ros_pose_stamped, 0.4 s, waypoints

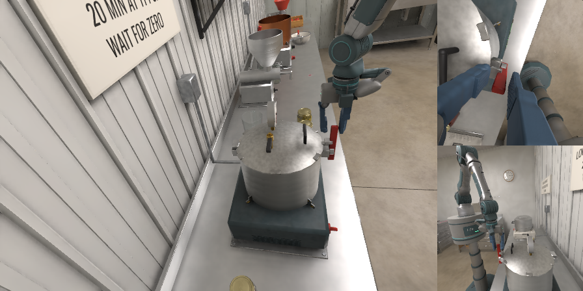R 552 44 369, -1 1 -100, -71 -70 0, 34. Camera 184 604 846, 74 -30 -61, -51 -84 -20
pose: {position: {x: 0.5520, y: 0.0436, z: 0.3694}, orientation: {x: -0.922, y: 0.387, z: 0.004, w: 0.001}}
gripper: {position: 0.0338}

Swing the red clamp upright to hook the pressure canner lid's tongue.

pose: {position: {x: 0.5501, y: 0.0439, z: 0.4024}, orientation: {x: -0.922, y: 0.387, z: 0.002, w: 0.000}}
